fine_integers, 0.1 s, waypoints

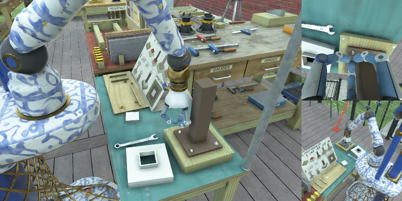R 489 -104 848, 3 -7 -100, 94 -34 5, 10, tips 0 -12 132, 12 6 133, -11 6 133. Base. Camera 224 -611 1349, 25 78 -57, 95 -31 -2
48906,-10387,84850,25165,17581,-298,974,0,-1235,13209,1175,647,13261,-1122,629,13277,0,0,0

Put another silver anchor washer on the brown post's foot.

49397,-11065,83632,25121,17549,-307,0,0,-890,12949,661,355,12879,-614,335,12884,-34,50,0
